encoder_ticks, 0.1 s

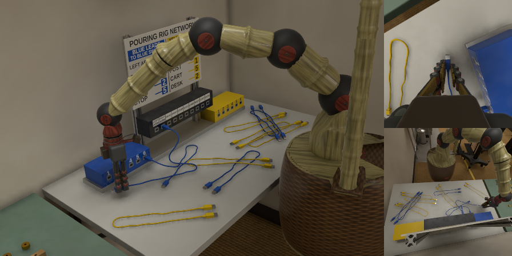R joints -19 48 20 64 0 47 -34, 723 234 46, 0 0 -100, 79 -61 0, 14. Torso joints 252. Base. Camera -66 1212 864, 40 -80 -44, -90 -42 -6
1837,2600,2274,2774,2048,2588,1663,14,252,0,0,2048

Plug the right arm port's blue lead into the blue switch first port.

1838,2597,2271,2772,2048,2597,1774,8,252,0,0,2048
